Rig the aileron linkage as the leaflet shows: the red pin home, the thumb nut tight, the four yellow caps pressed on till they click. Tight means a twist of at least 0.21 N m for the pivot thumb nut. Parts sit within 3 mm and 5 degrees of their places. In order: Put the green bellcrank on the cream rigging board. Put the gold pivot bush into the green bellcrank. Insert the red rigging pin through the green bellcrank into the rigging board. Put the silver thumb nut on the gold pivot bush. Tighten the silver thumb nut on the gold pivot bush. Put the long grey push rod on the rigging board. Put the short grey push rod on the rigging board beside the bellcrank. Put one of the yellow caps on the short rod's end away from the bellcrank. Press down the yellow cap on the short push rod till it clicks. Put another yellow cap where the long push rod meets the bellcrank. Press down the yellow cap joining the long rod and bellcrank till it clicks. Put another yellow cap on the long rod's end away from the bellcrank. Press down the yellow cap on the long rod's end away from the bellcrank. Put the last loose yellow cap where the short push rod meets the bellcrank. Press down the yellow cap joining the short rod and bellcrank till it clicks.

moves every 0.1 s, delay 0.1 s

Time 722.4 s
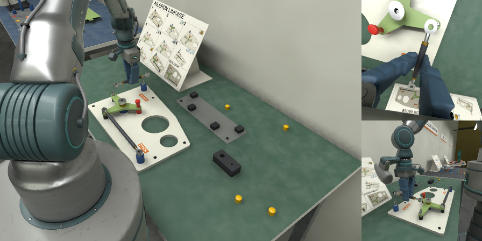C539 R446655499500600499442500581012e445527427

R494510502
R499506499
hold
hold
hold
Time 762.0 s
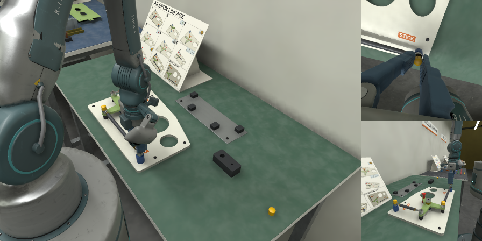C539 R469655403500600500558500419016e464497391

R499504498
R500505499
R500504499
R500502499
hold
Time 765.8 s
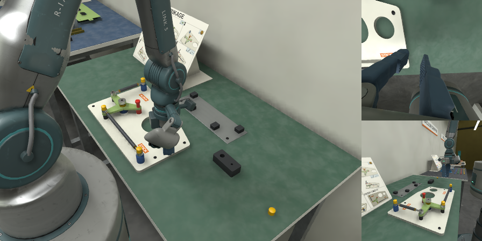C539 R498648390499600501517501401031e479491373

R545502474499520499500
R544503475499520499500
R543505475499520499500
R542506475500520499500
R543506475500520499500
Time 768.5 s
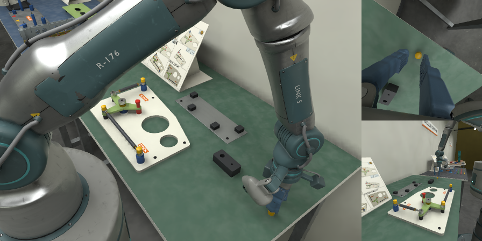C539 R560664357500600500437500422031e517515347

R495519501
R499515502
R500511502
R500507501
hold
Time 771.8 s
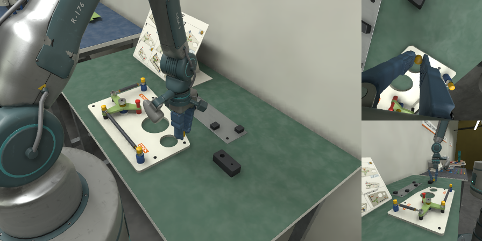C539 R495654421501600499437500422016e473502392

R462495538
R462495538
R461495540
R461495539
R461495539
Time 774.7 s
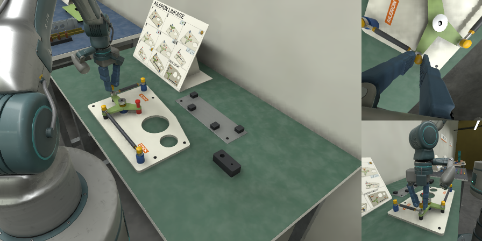C539 R429654486500600500437500422016e431522418

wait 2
R500500499
R500502500
R500504500
R500505499
R500505498
R500504498
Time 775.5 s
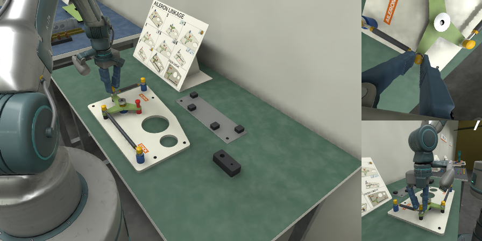C539 R429657486500600500437500422016e431525419

hold
hold
hold
R499498499500500500514
R499498499500500500510
hold
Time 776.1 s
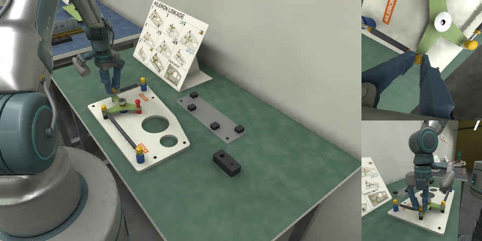C539 R429658486500600500437500422029e431525419

hold
R500498498
R499497497
R498495496
R498489497
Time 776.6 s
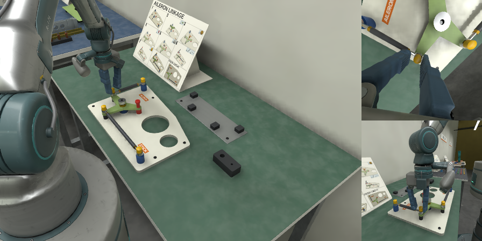C539 R429657486500600500437500422027e431524419

R500484498
R503485501
R507490504
R508497506
R507501505
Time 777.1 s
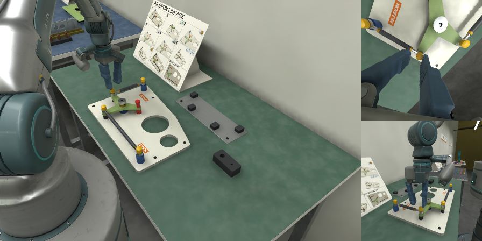C539 R431652488500600500437500422027e432522418

R504504502
R501506500
R500507498
R500506498
R500506498
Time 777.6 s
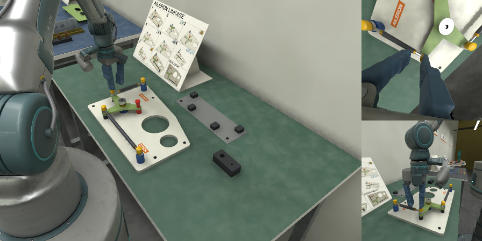C539 R432654489500600500437500422027e433524419

hold
hold
R500492497
R499476496501500500533
R500460492501500500500
R500453484
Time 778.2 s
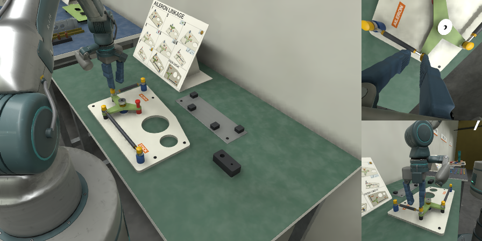C539 R432646488500600500437500422034e433518415

R500456475
R500462468
R499472466
R498481468
R498487474
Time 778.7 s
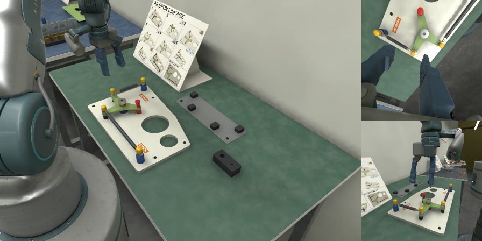C539 R432630474500600501437501422060e433500402

R498490481
R499494489
hold
hold
hold
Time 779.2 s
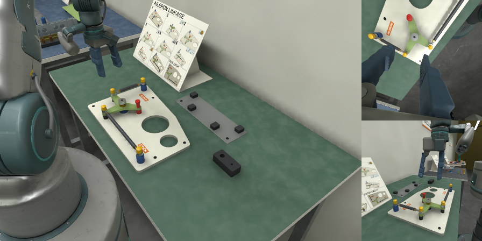C539 R431627468500600500437500422060e433497398

hold
hold
hold
hold
hold
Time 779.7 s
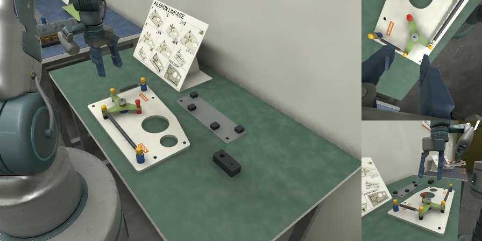C539 R431627468500600500437500422060e433497398

hold
hold
hold
hold
hold
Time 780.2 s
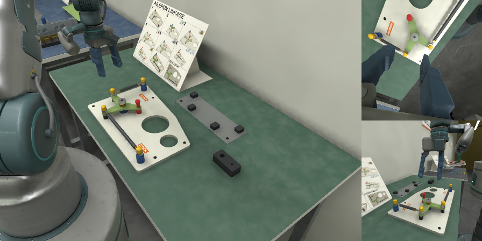C539 R431627468500600500437500422060e433497398

done
